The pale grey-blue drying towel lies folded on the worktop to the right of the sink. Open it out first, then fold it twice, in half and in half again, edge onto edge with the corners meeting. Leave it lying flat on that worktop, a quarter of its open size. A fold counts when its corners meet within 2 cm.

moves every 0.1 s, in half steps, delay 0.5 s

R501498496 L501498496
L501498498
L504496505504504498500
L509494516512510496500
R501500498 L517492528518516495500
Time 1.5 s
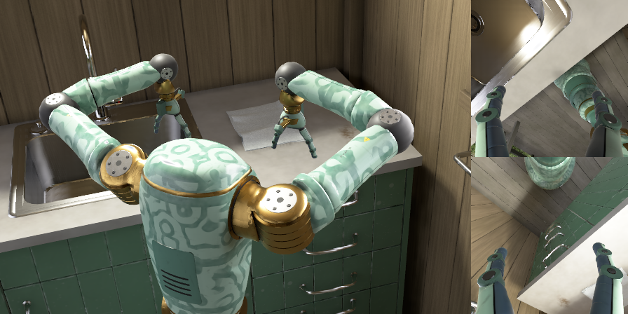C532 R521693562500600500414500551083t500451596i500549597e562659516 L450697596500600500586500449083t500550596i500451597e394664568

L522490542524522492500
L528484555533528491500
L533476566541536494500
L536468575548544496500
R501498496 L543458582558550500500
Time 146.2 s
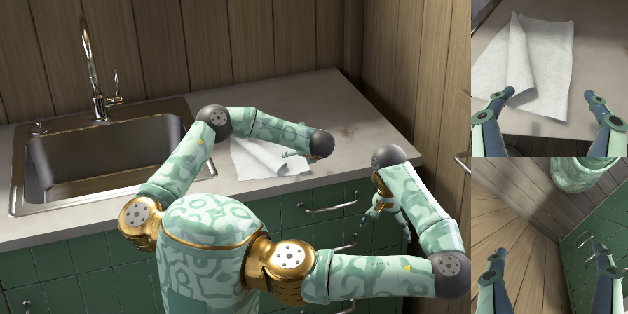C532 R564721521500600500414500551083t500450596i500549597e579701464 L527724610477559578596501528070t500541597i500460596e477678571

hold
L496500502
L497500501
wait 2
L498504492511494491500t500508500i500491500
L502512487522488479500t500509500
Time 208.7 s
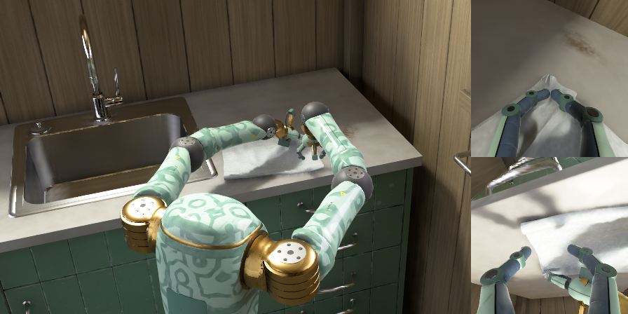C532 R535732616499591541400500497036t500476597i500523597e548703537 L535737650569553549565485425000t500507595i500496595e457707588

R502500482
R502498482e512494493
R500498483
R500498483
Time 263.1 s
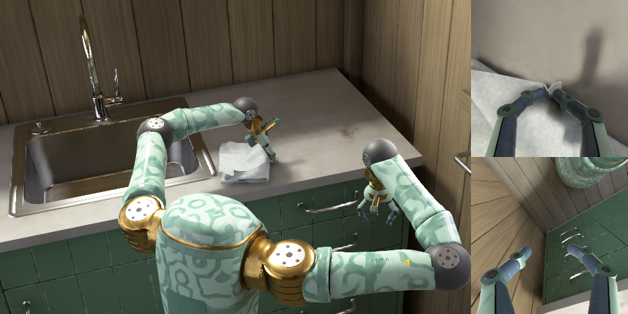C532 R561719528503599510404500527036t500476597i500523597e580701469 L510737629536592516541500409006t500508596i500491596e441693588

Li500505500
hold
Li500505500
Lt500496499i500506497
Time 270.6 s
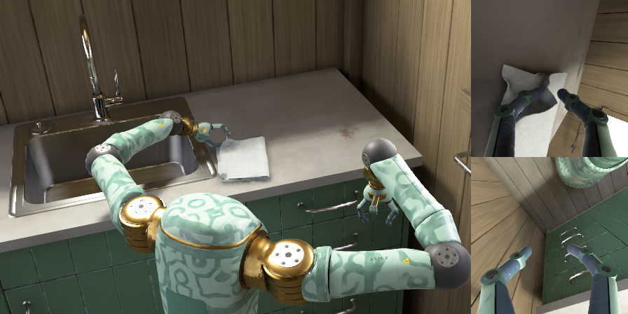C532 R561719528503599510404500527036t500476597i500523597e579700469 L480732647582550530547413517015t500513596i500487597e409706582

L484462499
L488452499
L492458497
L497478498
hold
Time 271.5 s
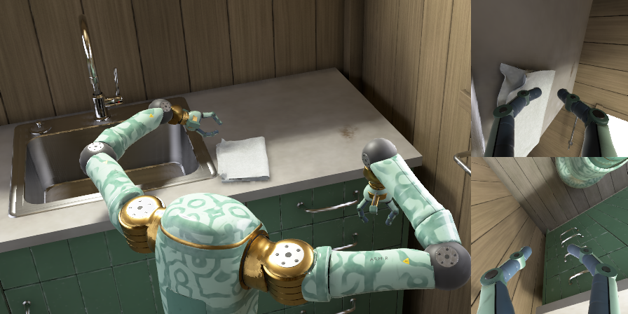C532 R561719528503599510404500527036t500476597i500523597e579700469 L474722648582550530546413517015t500513596i500487597e406703580

L502508518473482489500
L501510520471482490500
L501510520469482489500
L501508520469482489500
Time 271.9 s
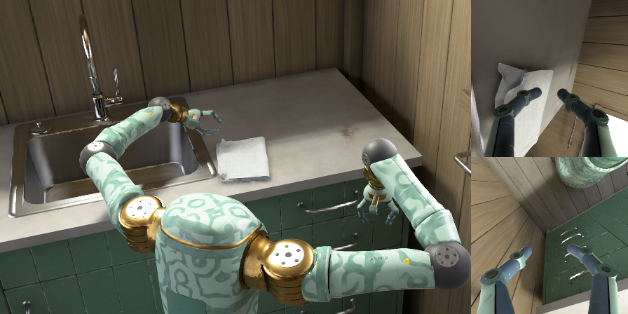C532 R561719528503599510404500527036t500476597i500523597e579700469 L474721648582550530546413518015t500513596i500487597e406703580

L501508520469482489500
L501510520471480490500
L499510519472480488500
L499508519472482488500
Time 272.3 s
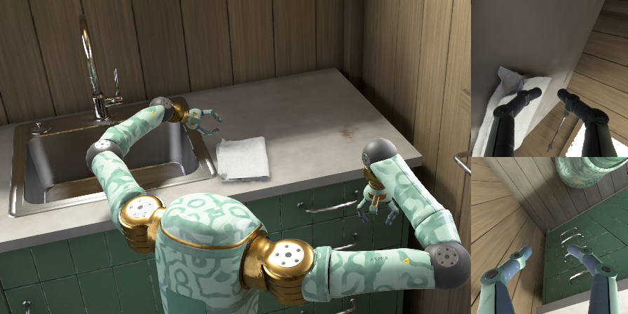C532 R561719528503599510404500527036t500476597i500523597e579700469 L474723652582550530537416540015t500513596i500487597e410703582

L500506514477486492500
hold
L498498499497498498500
hold
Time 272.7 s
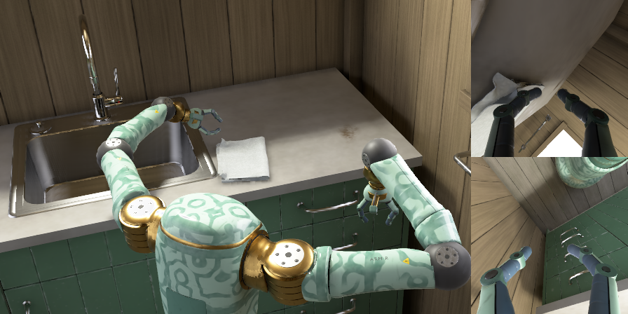C532 R561719528503599510404500527036t500476597i500523597e579700469 L474726657581550530523425562015t500513596i500487597e415704585

hold
L499496494511512505500
L498492492520522509500
L497490491525526510500
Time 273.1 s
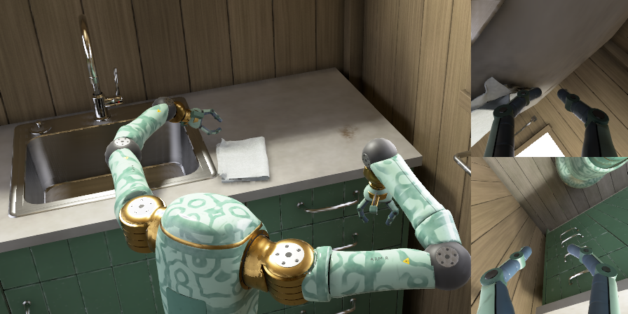C532 R561719528503599510404500527036t500476597i500523597e579700469 L474727660582550530514433573015t500513596i500487597e420705586

L495490489526526508500
L495490489525526510500
L495490489525526510500
L495490489525526510500
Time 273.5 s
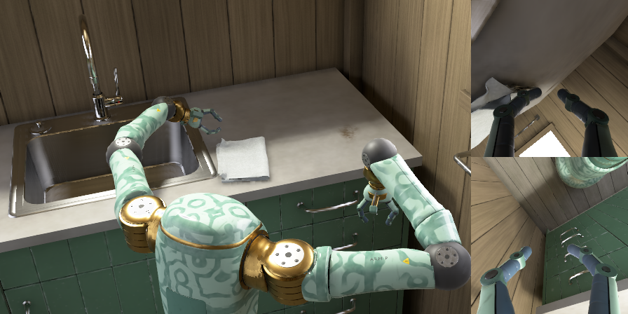C532 R561719528503599510404500527036t500476597i500523597e579700469 L474726660582550527521429567015t500513596i500487597e421705587

L495490489525526510500
L497490491523526508500
L497490491523526508500
L497490491526526508500
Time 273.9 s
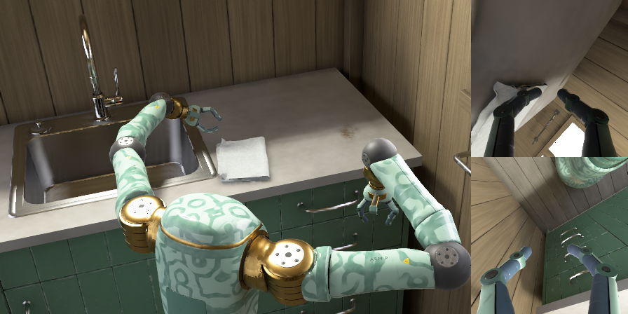C532 R561719528503599510404500527036t500476597i500523597e579700469 L473725658584551521536421550015t500513596i500487597e423705587

L495490489526524508500
L496490488525524510500
L496490488525526510500
L496490488525526510500
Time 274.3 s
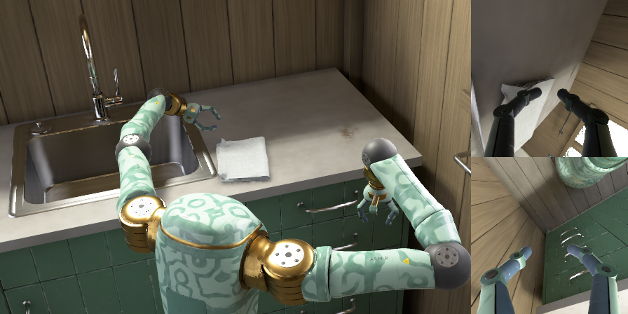C532 R561719528503599510404500527036t500476597i500523597e579700469 L473723657583553514549417527015t500513596i500487597e426704588

L496490488523526508500
L497492486523526508500
L497494486525526510500
L497498486525526510500
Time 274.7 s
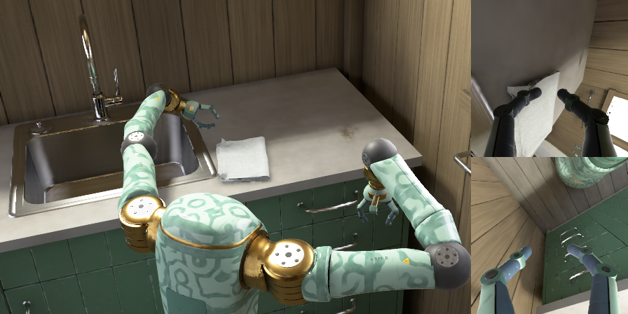C532 R561719528503599510404500527036t500476597i500523597e579700469 L472722655582557509557418501015t500513596i500487597e430703589

L502504487525526510500
L502508489525526510500e516502501
L500510490525526510500e527502504
L502510489523526508500e519502501
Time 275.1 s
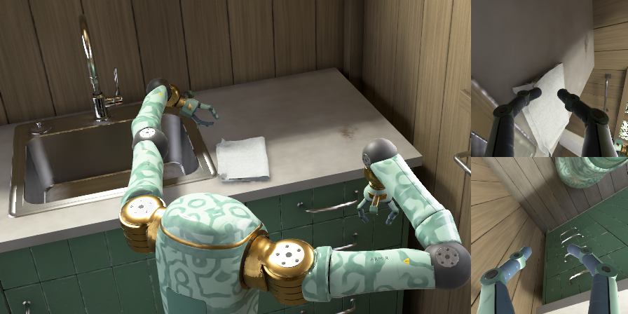C532 R561719528503599510404500527036t500476597i500523597e579700469 L471720654579561504560424475015t500513596i500487597e436701589

L502510489523526508500e493502503
L501510491525526510500e487502501
L500510493525526510500e484502499
L502510489523526508500
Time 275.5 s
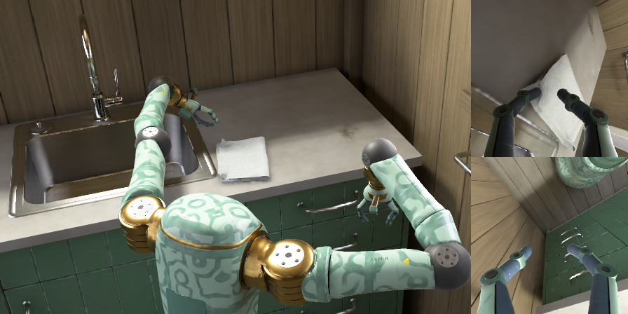C532 R561719528503599510404500527036t500476597i500523597e579701469 L471721653575566501557435450015t500513596i500487597e438700589

L501510488523526508500
L501510488525524510500
L502510489526524508500
L502510489526526508500
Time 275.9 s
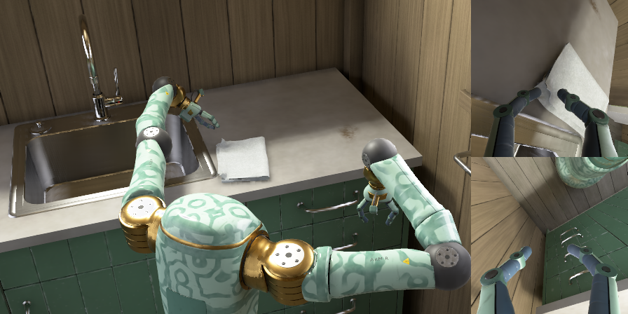C532 R561719528503599510404500527036t500476597i500523597e579701469 L472724652570572499548452427015t500513596i500487597e438700589

L502510489525526510500
L502510489523526508500
L501510491523526508500
L501510491525526510500
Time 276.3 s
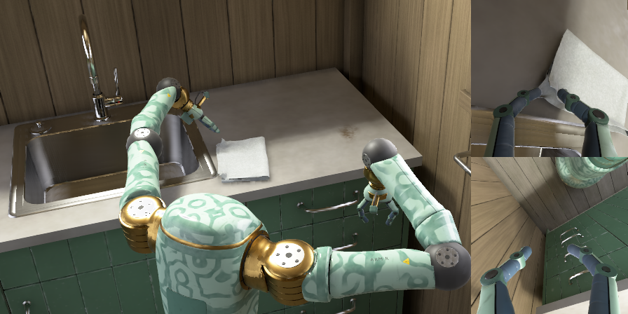C532 R561719528503599510404500527036t500476597i500523597e579701469 L472727651565576499537467413015t500513596i500487597e433700589

L501508491523524508500
L500504493514514505500
hold
hold
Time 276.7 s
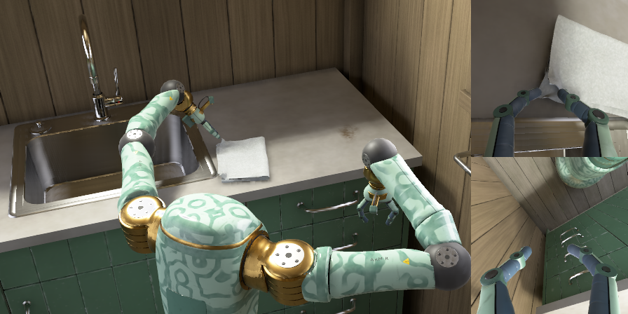C532 R561719528503599510404500527036t500476597i500523597e579701469 L473729649560580501520486403015t500513596i500487597e429701588

L499498497500500500500
L501500496
L499516494
L497532493
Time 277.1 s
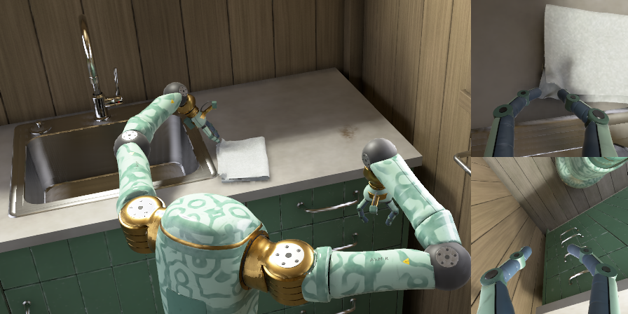C532 R561719528503599510404500527036t500476597i500523597e579701469 L473731648557582504507500400015t500513596i500487597e426701588

L496530495
L498520496
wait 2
L499502497
hold
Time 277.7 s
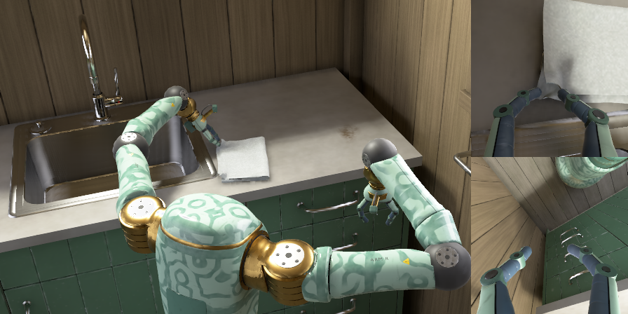C532 R561719528503599510404500527036t500476597i500523597e579701469 L473735648556582504507500400015t500513596i500487597e424702587

Lt500496500i500505500
L499502494
L500502490t500496500
L500502490t500495500i500505500
L498502492t500496500i500505500
L498502492t500496500
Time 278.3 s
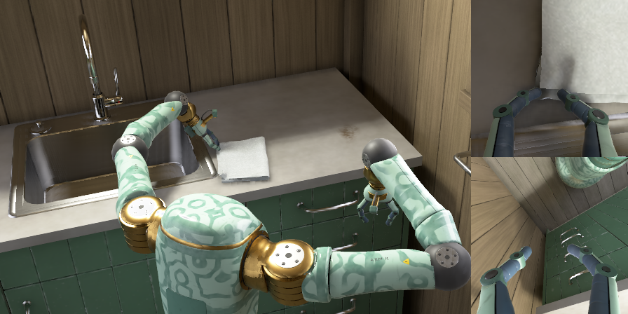C532 R561719528503599510404500527036t500476597i500523597e579701469 L473737648557582504507500400015t500513596i500487597e424704587

Lt500496500i500505500
L499502494t500496500i500505500
L501500496t500496500i500505500
L502490497t500495500i500506500
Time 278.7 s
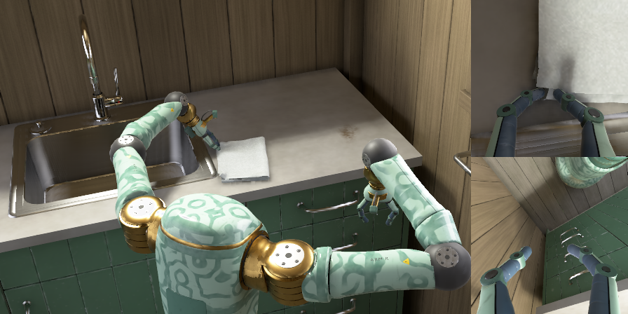C532 R561719528503599510404500527036t500476597i500523597e579701469 L473737647557582504507500400007t500508596i500491597e423704587

L508478496t500494499i500507499
L514468493t500493499i500508499
L519464489t500494497i500509496
L522464489t500489494i500516492
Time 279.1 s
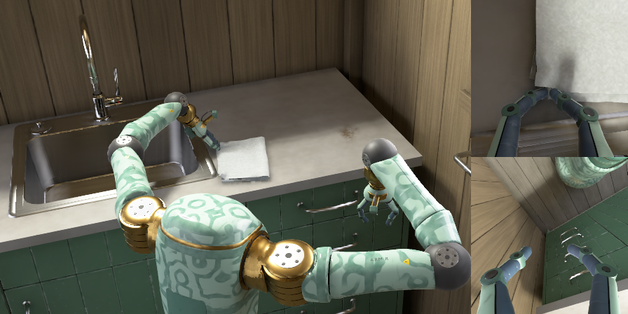C532 R561719528503599510404500527036t500476597i500523597e579701469 L473737646557582504507500400001t500505597i500493597e422703587

L522466489t500484491i500523487
L513478492i500523486
hold
L499498497i500523487
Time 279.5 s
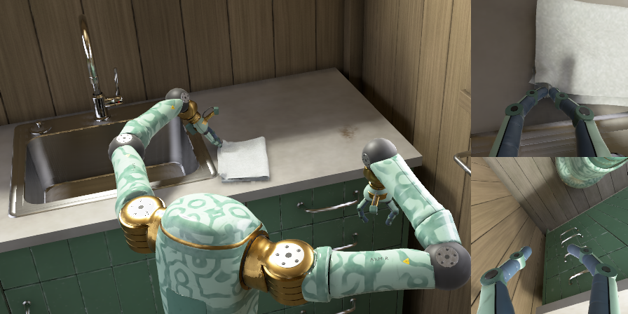C532 R561719528503599510404500527036t500476597i500523597e580701469 L475733646557582504507500400000t500504598i500494599e422702587

hold
hold
L498508499
L496518502
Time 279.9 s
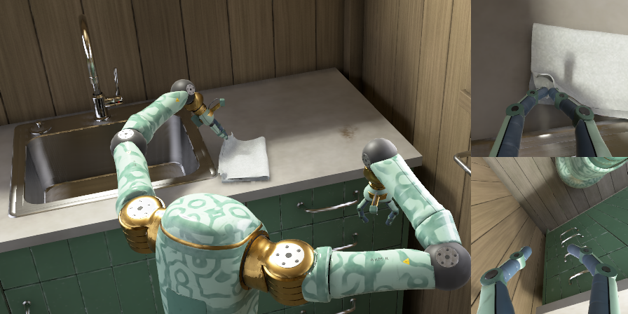C532 R561719528503599510404500527036t500476597i500523597e579701469 L479727644556582504507500400000t500504598i500494599e424699587

L495522504
L493522503
L492518502
L492516502
L492514502
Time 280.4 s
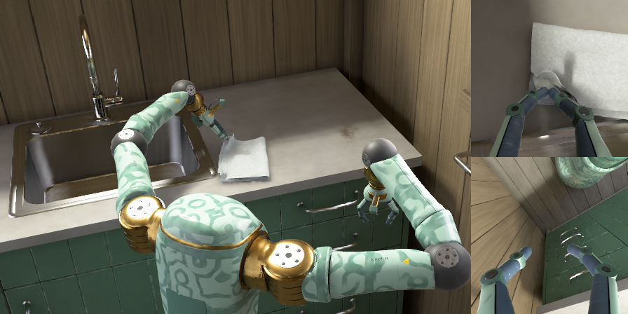C532 R561719528503599510404500527036t500476597i500523597e579701469 L479729645556582504507500400000t500504598i500494599e424700587

L492512502
L493506500
hold
hold
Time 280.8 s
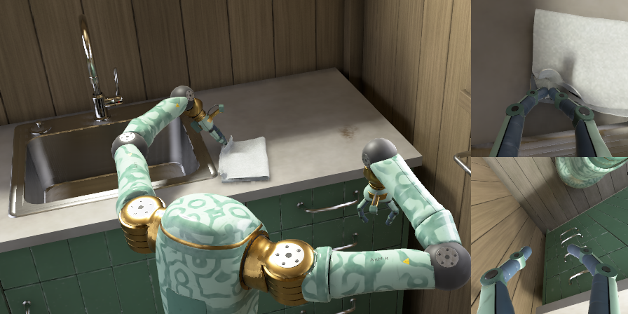C532 R561719528503599510404500527036t500476597i500523597e579701469 L477733646557582504507500400000t500504598i500494599e424702587

hold
Lt500486492i500521488
Lt500495496i500510494
Lt500505498i500498497
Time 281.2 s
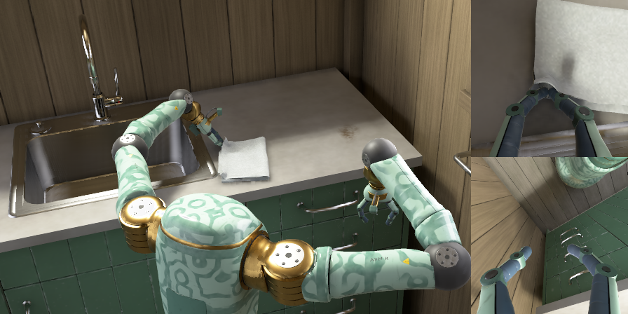C532 R561719528503599510404500527036t500476597i500523597e579701469 L476735646557582504507500400000t500504598i500494599e424703587

Lt500509498i500493498
Lt500509499i500492499
hold
Lt500502500i500497500
Li500499500
hold
L499496497
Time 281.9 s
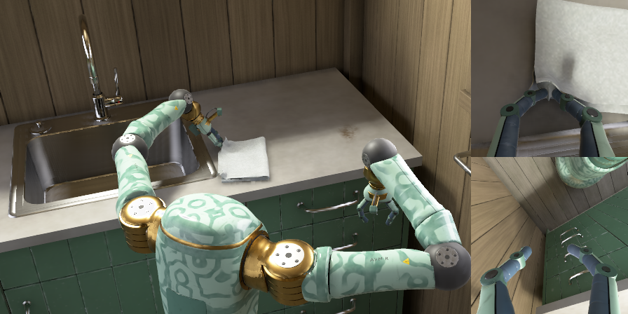C532 R561719528503599510404500527036t500476597i500523597e579701469 L476735646556582504507500400010t500511596i500490596e424703587

L497492498
L492488497
L488480497
L483472496
L478466497
L475460498
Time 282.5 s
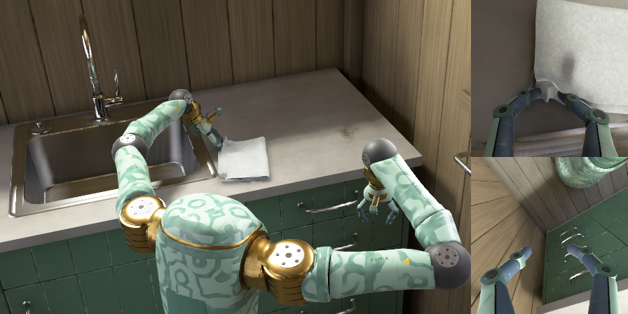C532 R561719528503599510404500527036t500476597i500523597e579701469 L476735646556582504507500400015t500513596i500487597e424703587

L479466498
L491482496
hold
L499498497
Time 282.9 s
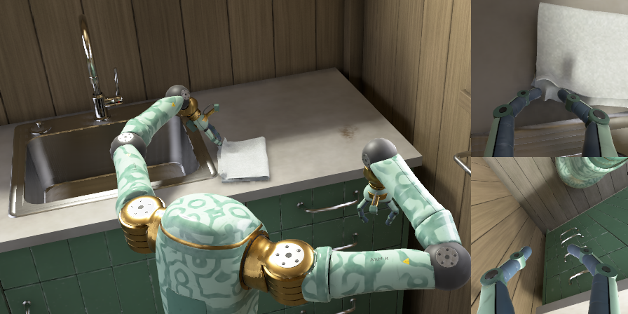C532 R561719528503599510404500527036t500476597i500523597e579701469 L474731646557582504507500400015t500513596i500487597e423701587

hold
hold
R484496516506488492500
R469494532510476485500
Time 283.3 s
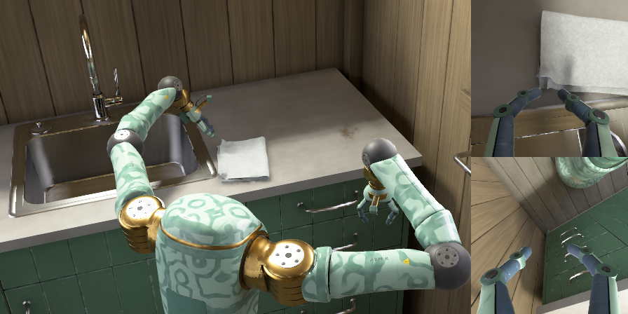C532 R561719528503599510404500527036t500476597i500523597e579701469 L470725646557582504507500400015t500513596i500487597e422699586

R461492539512470482500
R463492540513468480500
R464492539513468480500
R463492537512468482500
R463494537512468482500
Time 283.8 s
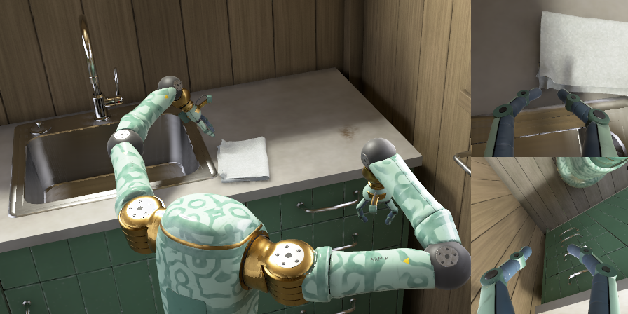C532 R559718531506599513402503521036t500476597i500523597e580700473 L470725646556582504507500400015t500513596i500487597e422699586

R464494539513470480500
R464492539513470480500
R464492539512468482500e489484541
R464494539512468482500e486486542
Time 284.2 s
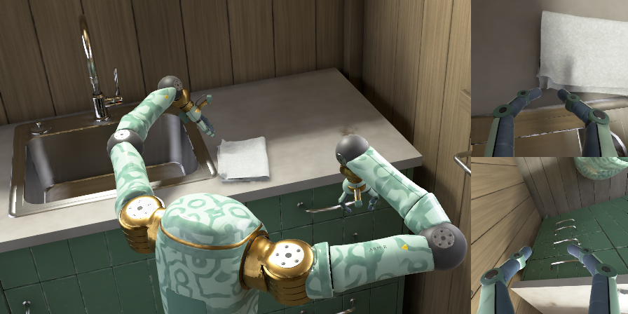C532 R553717539515596523401515502036t500476597i500523597e580698480 L470725647556582504507500400015t500513596i500487597e422699586

R464492539513470480500
R464494539513470480500
R465496541512468482500
R464500543512468482500
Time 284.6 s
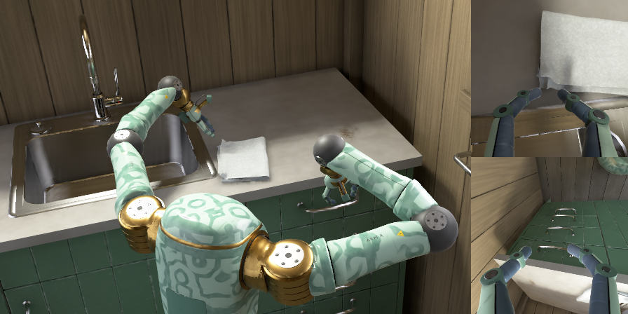C532 R545716548522591536406530481036t500476597i500523597e578696491 L470725647557582504507500400015t500513596i500487597e422699586

R461504544512468482500
R459508547515470481500
R459510547515470481500
R459510547512468482500
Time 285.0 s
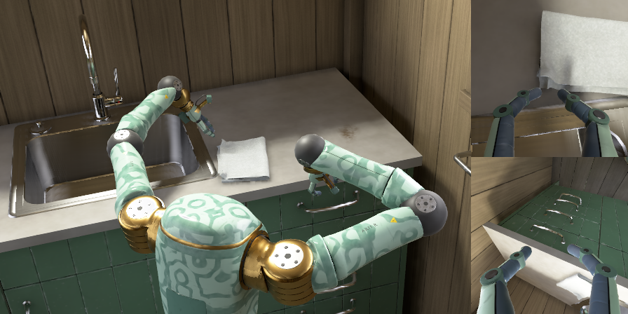C532 R537714557525584549418545464036t500476597i500523597e576694499 L470725647557582504507500400015t500513596i500487597e422699586

R459510547512468482500
R457508548513470480500
R457508548513470480500
R459510547512468482500
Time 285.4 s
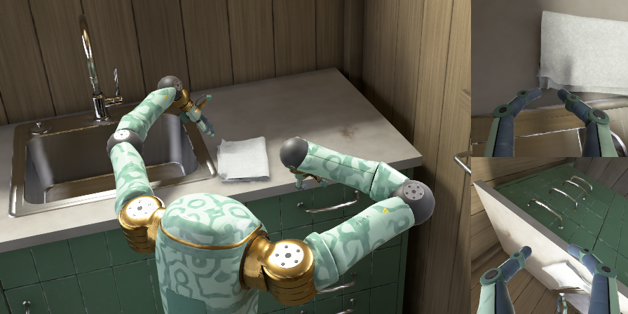C532 R529715568523575562436559452036t500476597i500523597e572694509 L470725647557582504507500400015t500513596i500487597e422699586

R460510548512468482500
R460508548514470483500
R460508548515470481500
R460510548513468480500
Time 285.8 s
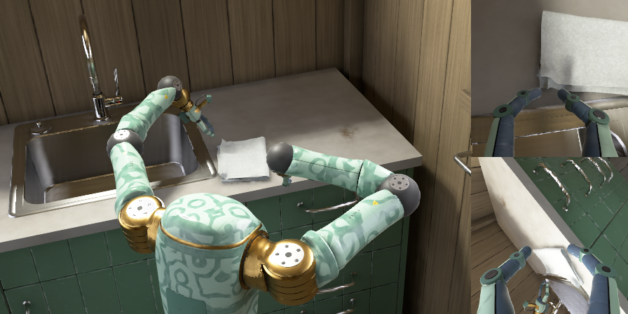C532 R519718580516565575460574445036t500476597i500523597e566696519 L470725647557582504507500400015t500513596i500487597e422699586

R462508545512470482500
R476504525507482490500
R491500506502494497500
hold
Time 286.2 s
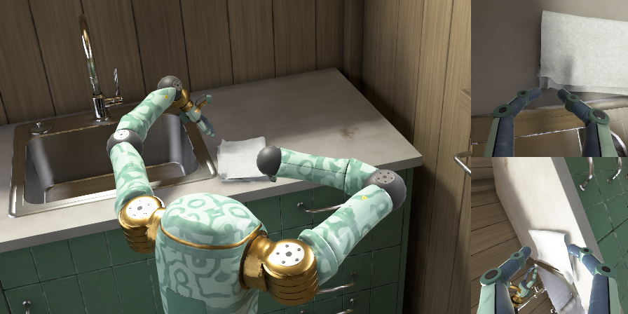C532 R511719590507557582481581445036t500476597i500523597e562698524 L470725647557582504507500400015t500513596i500487597e422699586

hold
hold
hold
R503498495
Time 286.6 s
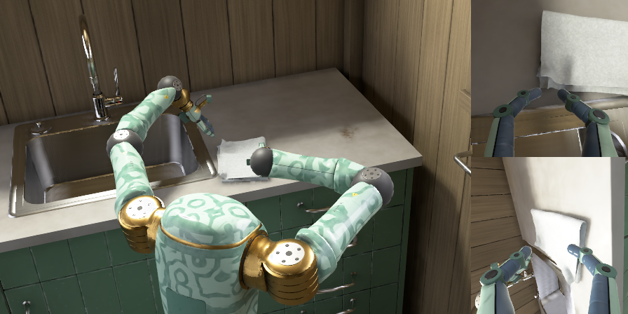C532 R503721600497550587502587450036t500476597i500523597e558699529 L470725647557582504507500400015t500513596i500487597e422699586

R505498496
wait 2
R501498496
hold
R502498516
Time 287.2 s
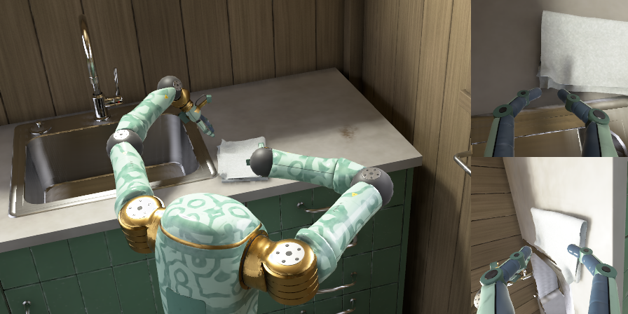C532 R503721600497550587502587450036t500476597i500523597e558699529 L470725647557582504507500400015t500513596i500487597e422699586

R501502552
R502504576
R503504584
R503502584
R503502584
R503504577
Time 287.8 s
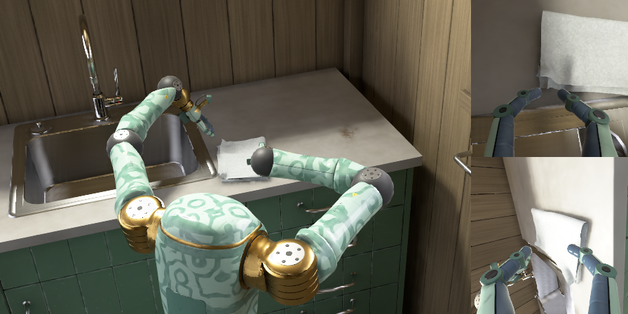C532 R504721603497550587502587450036t500476597i500523597e556700530 L470725647557582504507500400015t500513596i500487597e422699586

R502508569
R501512556
R498516542
R498514525
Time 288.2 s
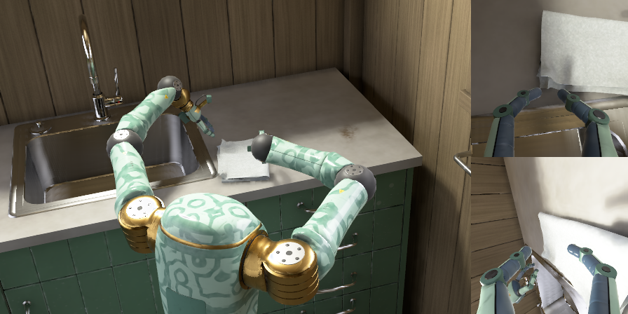C532 R504723622497550586502586450036t500476597i500523597e546701538 L470725647557582504507500400015t500513596i500487597e422699586

R499506509
hold
hold
hold
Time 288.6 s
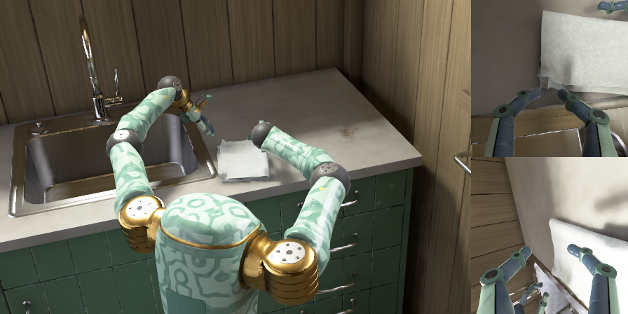C532 R504725636497550586502587450036t500476597i500523597e534704543 L470725647557582504507500400015t500513596i500487597e422699586

hold
R501508496
R502516497
R505516496
R506510494
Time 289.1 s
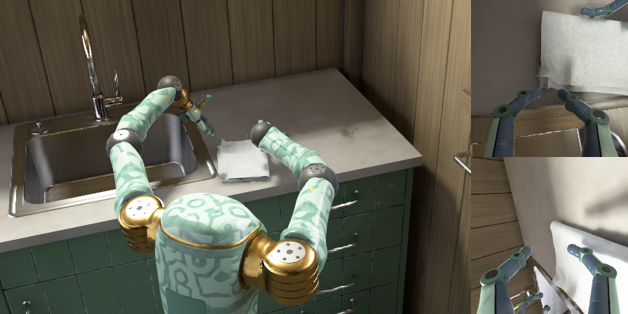C532 R504727639497550587502587450036t500476597i500523597e532705544 L470725647557582504507500400015t500513596i500487597e422699586

R508504496
R509500497
R508498496
hold
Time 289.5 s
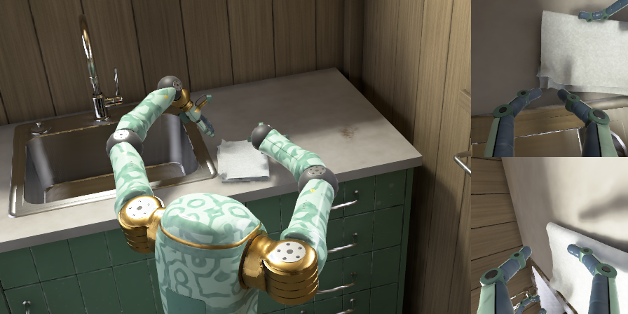C532 R504730639497550587502587450036t500476597i500523597e532706544 L470725647557582504507500400015t500513596i500487597e422699586

hold
hold
hold
hold
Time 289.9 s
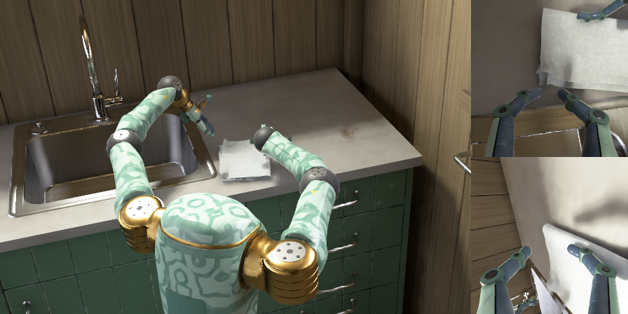C532 R506730639497550587502587450036t500476597i500523597e533707544 L470725647557582504507500400015t500513596i500487597e422699586

R499498494
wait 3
L508514498
L516530501
L519536501
L516534501
L511526498
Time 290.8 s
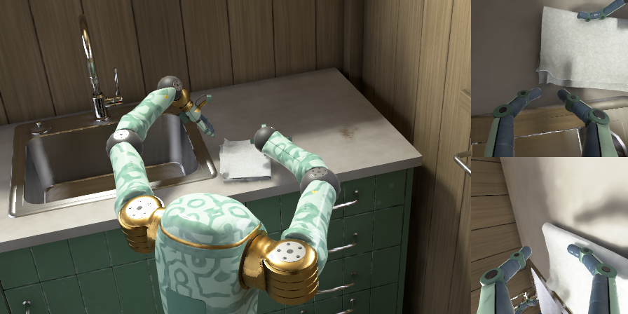C532 R506730639497550587502587450036t500476597i500523597e533707544 L470725647557582504507500400015t500513596i500487597e422699586

L508518496
L506516494
L505514496
hold
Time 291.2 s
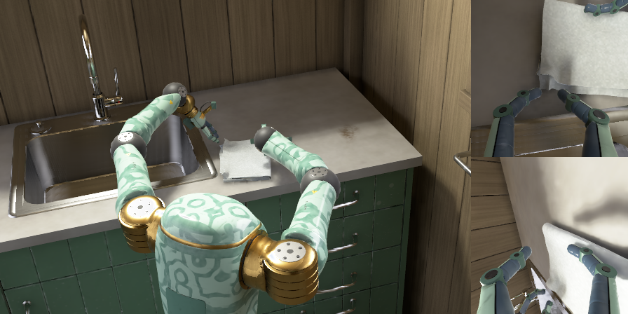C532 R506730639497550587502587450036t500476597i500523597e533707544 L473732648557582504507499400015t500513596i500487597e424701587

L501500496
hold
hold
hold
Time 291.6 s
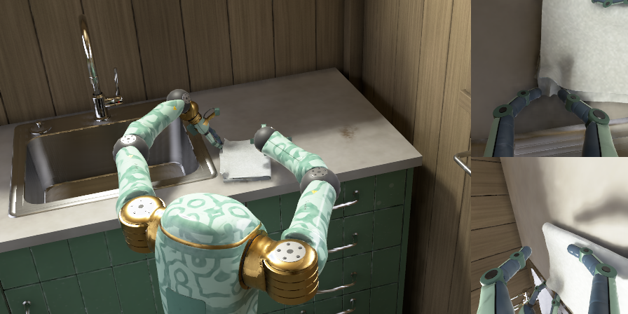C532 R506730639497550587502587450036t500476597i500523597e533707544 L475736648557582504507500400015t500513596i500487597e425704588

hold
L502498494
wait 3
L500498493t500496500i500505500
hold
L500500493
L503500492t500496500i500505500
Lt500496500i500505500
L502496494
